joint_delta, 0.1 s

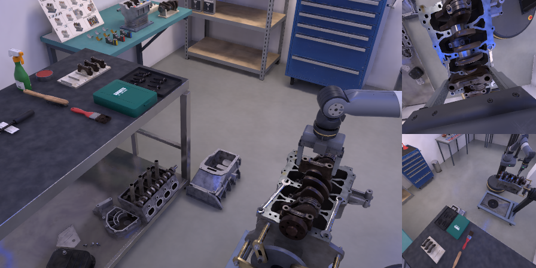R joints -15 50 39 0 91 -65, 640 154 1092, 0 0 -100, -98 18 0, 95. Torso joints 530. Base. Camera 746 1109 1864, 21 -78 -60, -96 -27 2

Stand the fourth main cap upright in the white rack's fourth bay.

R500499499500502500490 B488451509
